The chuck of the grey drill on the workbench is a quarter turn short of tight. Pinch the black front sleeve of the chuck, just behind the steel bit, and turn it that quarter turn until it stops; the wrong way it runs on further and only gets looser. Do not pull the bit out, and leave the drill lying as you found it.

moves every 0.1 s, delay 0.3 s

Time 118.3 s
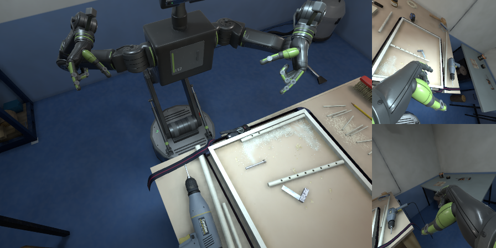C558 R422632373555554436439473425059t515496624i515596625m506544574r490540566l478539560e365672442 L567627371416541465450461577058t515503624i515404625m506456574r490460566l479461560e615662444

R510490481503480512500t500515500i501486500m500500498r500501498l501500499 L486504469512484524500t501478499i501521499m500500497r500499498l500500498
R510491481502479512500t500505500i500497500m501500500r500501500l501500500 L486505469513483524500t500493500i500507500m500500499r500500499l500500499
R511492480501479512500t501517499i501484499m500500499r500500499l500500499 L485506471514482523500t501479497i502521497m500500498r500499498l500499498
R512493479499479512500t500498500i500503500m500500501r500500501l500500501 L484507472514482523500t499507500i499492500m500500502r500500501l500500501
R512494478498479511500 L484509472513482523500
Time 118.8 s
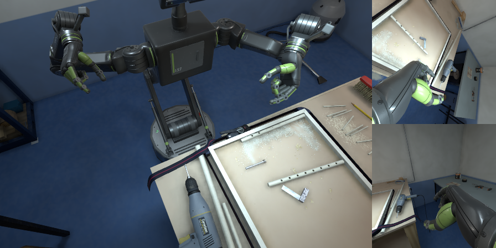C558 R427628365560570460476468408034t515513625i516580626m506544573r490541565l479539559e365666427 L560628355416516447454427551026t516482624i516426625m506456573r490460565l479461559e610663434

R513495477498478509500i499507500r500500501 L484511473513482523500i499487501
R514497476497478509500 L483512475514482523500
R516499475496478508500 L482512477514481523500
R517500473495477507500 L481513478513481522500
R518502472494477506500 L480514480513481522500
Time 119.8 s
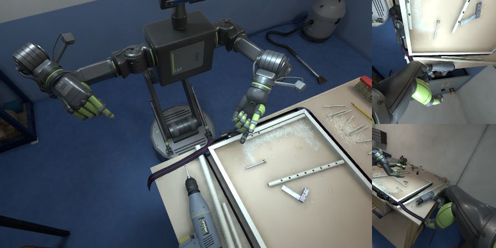C558 R443630337551586498561462431037t515511625i515582625m506544574r490540566l479539560e378659389 L541642325468501405521402492036t515489624i515418625m506456574r490460566l479461560e590665414

R531520467490479499500 L473519490512479522500
R533522469489480497500 L472519492511479522500e470510486
R535525470489482496500 L471519493511479522500e470510488
R535527471489484496500 L469520494511479522500e477499491
R536529474489485495500 L467520496510479522500e484490494
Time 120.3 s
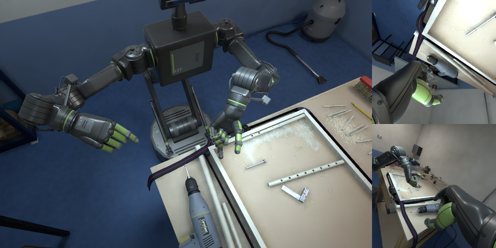C558 R460640319551586505582452469037t515511625i515582625m506544574r490540566l479539560e393661372 L527654317502518402562423488036t515489624i515418625m506456574r490460566l479461560e576669406

R537530478489486494500 L467519498509479522500e486487495
R537531480489488494500 L466519499509480523500e485487495
R536533482489489494500 L466520500509480523500e482488495
R533529485490491494500 L468516501507482521500e484485496
R528526490492494495500 L472514502506485517500e486488498
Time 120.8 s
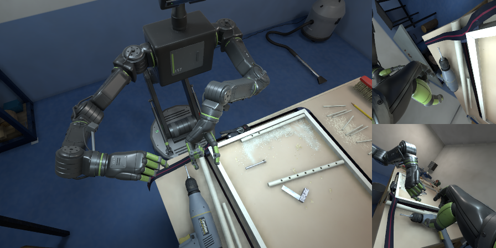C558 R480658304559581504581441503037t515511625i515582625m506544574r490540566l479539560e412668361 L510666314527542414589456507036t515489624i515418625m506456574r490460566l479461560e566665402

R521519494494496496500 L480509502504489513500e488491498
R514512497495497497500 L486505503502493510500e491496498
R508507500 L492503503501496506500e495499499
R504502501 L497501502501499502500
hold
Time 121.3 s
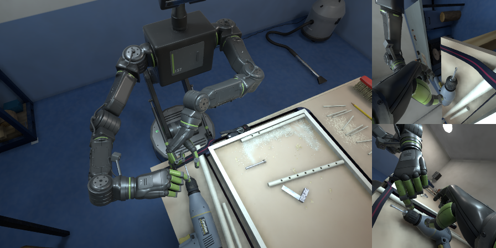C558 R494670298566575502574436521037t515511625i515582625m506544574r490540566l479539560e425673357 L497674314533559426594481528036t515489624i515418625m506456574r490460566l479461560e560659401

hold
hold
hold
L502498502
R500496503 L502497503
R500496504
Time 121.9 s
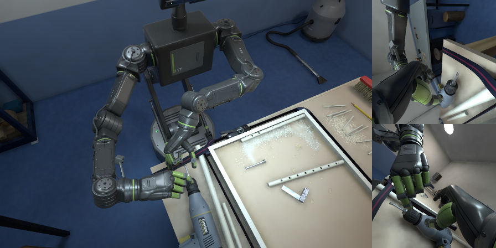C558 R495671298566575501574436521037t515511625i515582625m506544574r490540566l479539560e425673357 L496674314533560427594483528036t515489624i515418625m506456574r490460566l479461560e559659401

hold
hold
R504506501501499500500 L502505499500500496500e495494499
R507513501502497501500 L503512496501500492500e491489499
R509519501503496501500 L504516494502500490500e489488500
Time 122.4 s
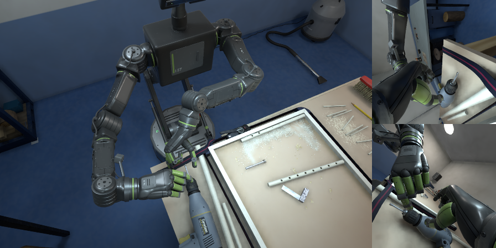C558 R495671299566575501574436521037t515511625i515582625m506544574r490540566l479539560e425673357 L496674315533560427594483528036t515489624i515418625m506456574r490460566l479461560e559659401

R510521501504496501500 L504518494502501488500e485488499
R510523501504496502500 L504518494502501488500e485491500
R510521502504496502500 L505517493501500489500
R510518503504497501500 L506514493501500490500
R510516503503498501500 L506512493502500491500
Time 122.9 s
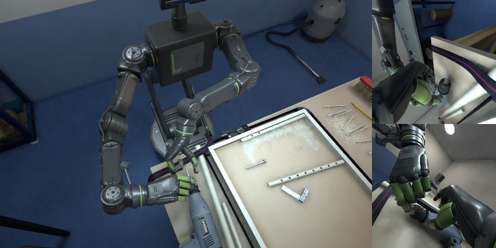C558 R499682299564576510573436522037t515511625i515582625m506544574r490540566l479539560e433674355 L498683311543555429589464527036t515489624i515418625m506456574r490460566l479461560e554653401

R508512503502498501500 L505507494501500493500
R506507503502498501500 L503504496500501496500
R504502503 L503501499500500498500
hold
L500499502500500500500
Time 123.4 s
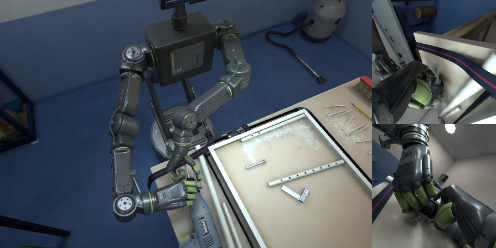C558 R503690299562576518573435522037t515511625i515582625m506544574r490540566l479539560e442673354 L501689307551550430583451525036t515489624i515418625m506456574r490460566l479461560e547654400

L500499502
R500499503
hold
Rt500507500i500495500 Lt500494500i500505500
R500499504
Ri500495500 Lt500494500i500505500
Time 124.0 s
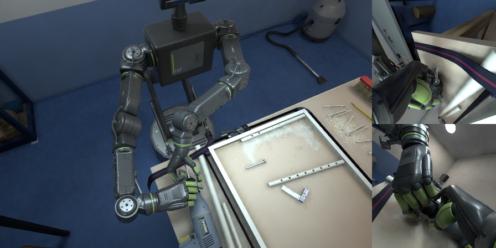C558 R504690299562577519573436522037t515511625i515582625m506544574r490540566l479539560e443672354 L501689307551550430583450525036t515489624i515418625m506456574r490460566l479461560e547654400

R499500504t500504500i500495500 L500499501t500496500i500505500
R500499504t500504500i500495500 Lt500496500i500505500
Ri500495500 L500499502t500496500i500505500
Rt500504500i500496500 Lt500496500i500505500
Rt500505500i500496500 Lt500501500i500505500
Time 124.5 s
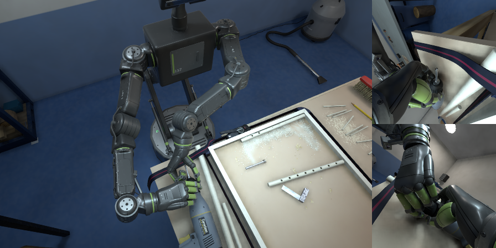C558 R503690300562577518573436522025t515519625i515575625m506544574r490540566l479539560e441674355 L501689306551550430583450525025t515481625i515425626m506456574r490460566l479461560e546654400

Rt500500499i500496500 L501498502501499504500t500501500i499505500
Rt500508498i501493499l500500499 L501497501502497512500t501490498i501508498m500500499
Rt502524493i503477493m500500497r500500498l500500497 L502497501501496519500t502472493i503524492m500500497r500500498l500499498
Rt504539485i506463484r500500497l501500497 L503497502497497522500t504458484i506537483r500500497l501500497
Rt505543481i507459480m500500497 L503498503495498523500t506456481i507540480m500500497e532510503
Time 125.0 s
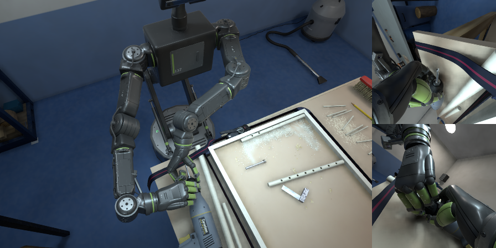C558 R503690300562577518573436522021t515522624i515571626m506544574r490540566l479539560e441674355 L501689307549555432586456526022t515481625i515431626m506457574r490460566l479461560e548655400

Rm500500497r500500497l501501497 L503498503495498524500t507456481i507541479m500500497r500500497l501499497e530508504
Rm500500497r500500497 L502498502496498525500m500500497r500500497l501500498
Rm500500497 L502499502497499525500m500500497l500500498
Rm500500497r500500497l500500498 L502499502498500525500t509457481m500500497r500500497l500500498
L503499502501500525500
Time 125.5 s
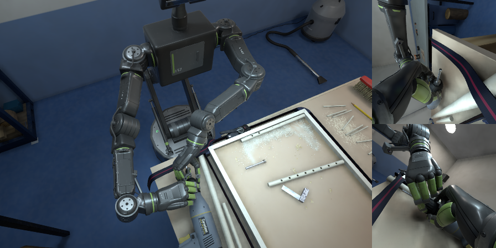C558 R503691300562577518573436522018t515524624i515570625m506544569r490540562l479540555e441674355 L502689307525566430594499533018t512477624i516431625m506456569r490460562l479460556e564661402

Rm500500497r500501497l500500498 L503499502502501525500m500500497r500499497l500499498
L502500502500502525500
Rm500500497r500501498l500501498 L502500502498501523500t510457481m500500497l500499498
L502500502497501519500m500499498r499499498
L501501502497501512500
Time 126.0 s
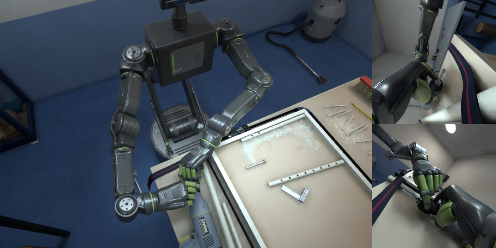C558 R503691300562577518573436522018t515524624i515570625m506544565r490541558l479540553e441674355 L502689307492570429585542532018t512477624i516431625m506456565r490459558l479460553e574675406

Rm500501499r499501499l500501499 L499500502498500505500
Lt511457481r500498499l500499499
hold
Rr500501499
Rt502523493i503478493r500501500 Lt506477494i503523493r500501500
